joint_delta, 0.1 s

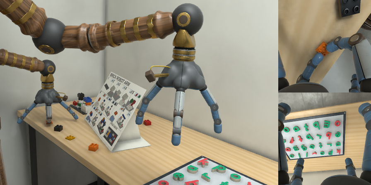R joints -73 50 77 95 -50 -103 -103, 630 26 269, 0 0 -100, 0 100 0, 195, tips 0 -110 179, 109 0 179, 0 109 179, -109 0 179. L joints 11 -50 44 110 34 -73 67, -34 537 13, 0 0 -100, 51 -86 0, 18, tips 0 19 163, 139 0 163, 0 -19 163, -140 0 162. Torso joints 583. Base. Camera 635 -711 540, -16 96 -25, 98 17 5

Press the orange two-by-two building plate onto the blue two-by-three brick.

R500500500499500501501500t500500500m500500500 L486511536520509457526485t500499499i496500503m500503498r505500504 B500500500
